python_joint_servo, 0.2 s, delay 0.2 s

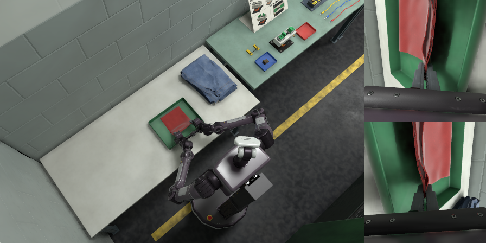R joints 37 38 -81 99 9 -55 -15, 542 -83 62, 73 7 -67, 68 1 74, 4. L joints 17 29 -59 97 18 -52 -44, 543 71 61, 73 -8 -67, -67 2 -74, 4. Torso joints 816. Base. Camera -49 501 2206, 28 -23 -93, -62 -78 1
right.servo_j([0.638, 0.668, -1.421, 1.721, 0.160, -0.959, -0.264])
right.gripper.move(0.004)
left.servo_j([0.292, 0.505, -1.033, 1.694, 0.322, -0.909, -0.770])
left.gripper.move(0.004)
torso.move(0.816)
base.move(0.000, 0.000, 0.000)

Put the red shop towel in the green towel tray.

right.servo_j([0.616, 0.666, -1.373, 1.713, 0.079, -0.956, -0.236])
right.gripper.move(0.000)
left.servo_j([0.274, 0.503, -1.008, 1.715, 0.288, -0.956, -0.756])
left.gripper.move(0.000)
